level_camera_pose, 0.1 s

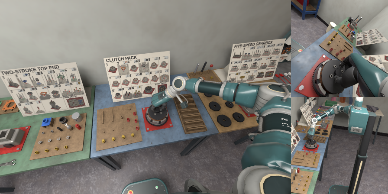R 71 629 376, 0 100 3, -98 0 -18, 11, tips 15 29 124, 15 65 125, 7 45 63, -10 42 56, -22 42 51. Base. Head -11 53. Camera 1528, 0 80 60, 100 0 0
R518657344500600503402500482011t500500500i500500500m500500500r500500500l500500500 B500500500 E500500

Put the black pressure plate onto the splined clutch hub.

R518658344500600503402500482000t501512497i502489497l501499500
